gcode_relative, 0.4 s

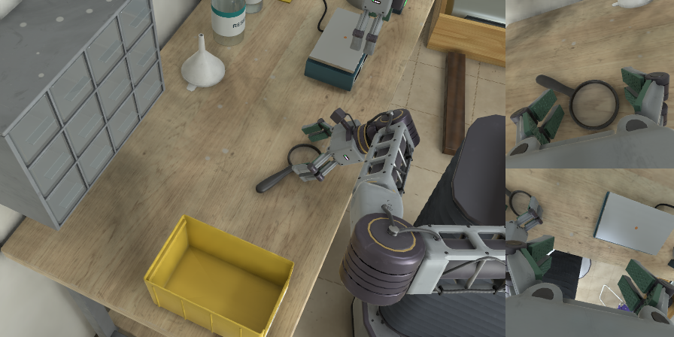R 515 -133 1094, 0 0 -100, 0 -100 0, 112. L 557 109 908, 77 15 -62, 19 -98 0, 104. Camera 390 833 1920, 21 -52 -83, -91 -42 4

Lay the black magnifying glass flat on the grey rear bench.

T2 G91 G1 X0.6 Y-0.2 Z14.0 A0.0 B0.0 C0.0 S104.2
